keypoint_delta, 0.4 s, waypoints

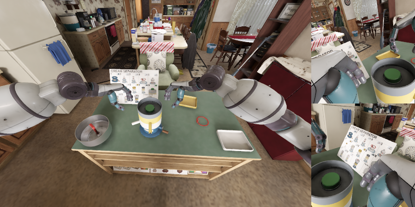R 88 422 441, -36 92 -16, -44 -2 90, 49, tips 21 23 153, 30 93 154, 6 93 154. L -167 411 416, 36 93 -2, -42 15 -90, 50, tips 21 -23 153, 30 -93 155, 6 -93 154. Base. Head 0 45. Camera 1459, 0 71 71, 100 0 0

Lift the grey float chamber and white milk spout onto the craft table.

R513539513458488503484489522t500500500i500500500m500500500 L496528470550487519486496533t500500500i500500500m500500500 B500500500
